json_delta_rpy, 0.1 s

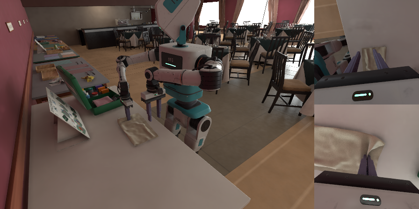R 403 -183 815, -1 0 -100, -7 -100 0, 3. L 377 134 977, 0 0 -100, 100 -1 0, 50. Base. Camera 820 818 1500, -49 -73 -48, -82 58 -3

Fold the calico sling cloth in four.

{"right": {"position": {"x": -0.3, "y": -1.3, "z": 0.7}, "rotation": {"roll": 0.1, "pitch": -0.2, "yaw": 0.0}, "grip": 0.12}}
